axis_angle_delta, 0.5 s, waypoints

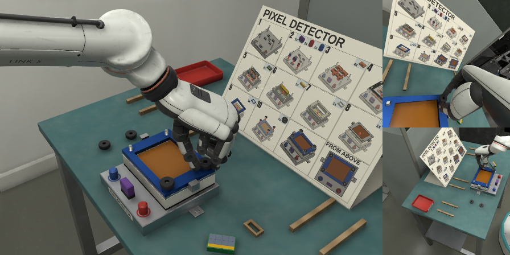R 540 -149 92, -2 0 -100, 68 -73 -2, 7, tips 20 47 176, 22 85 179, 9 64 89, -14 62 79, -31 59 72. Base. Camera 68 -517 611, 61 52 -59, 64 -77 -2

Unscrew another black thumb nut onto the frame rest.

position: 0.0 0.1 -0.1; rotation: 0.01 -0.02 1.00 28.4; gripper: 0.0; thumb: -0.1 0.8 -0.2; index: 0.2 -1.2 -0.4; middle: 0.0 0.0 0.0; ring: 0.0 -0.1 0.0; little: 0.0 0.0 0.0
